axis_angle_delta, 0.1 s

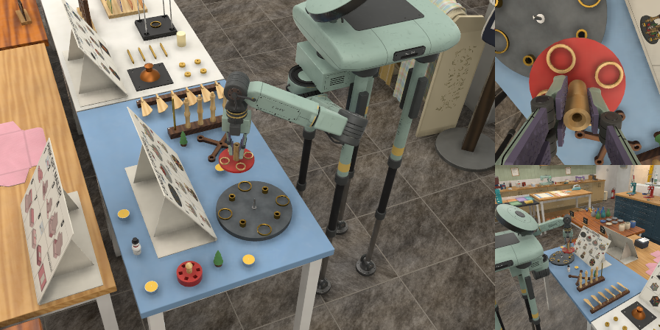R 562 186 193, -1 0 -100, 88 -48 -1, 20. Base. Camera 1065 1433 1430, -29 -66 -70, -93 38 2

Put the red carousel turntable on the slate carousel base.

position: -1.1 3.4 -1.4; rotation: -0.07 -0.15 -0.99 0.5; gripper: 0.0
base: 0.0 0.0 0.0
